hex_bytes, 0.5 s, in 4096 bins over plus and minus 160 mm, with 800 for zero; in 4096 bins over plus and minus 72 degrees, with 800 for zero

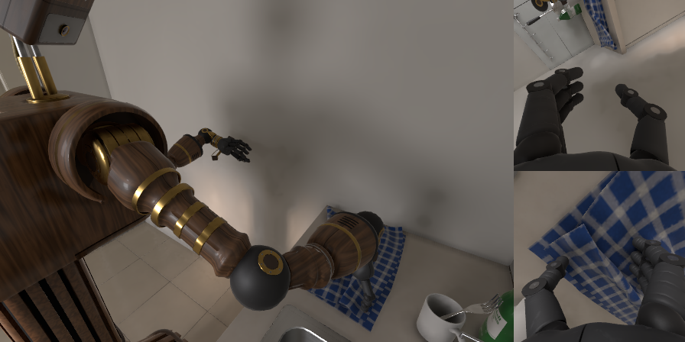R 264 640 486, -1 100 1, -31 -1 95, 96, tips 0 -58 145, 23 56 146, 0 56 147, -23 56 146. L -58 447 1033, 84 28 -46, 4 82 57, 49, tips 0 34 145, 23 -33 147, 0 -32 147, -23 -33 147. Camera 1569, -1 45 89, 100 2 0

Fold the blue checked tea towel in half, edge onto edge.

8047C480780080080025B8007BA7FA8008407FA8008408028008407FA8008008008008008009BF800800800800800800800800800800800800
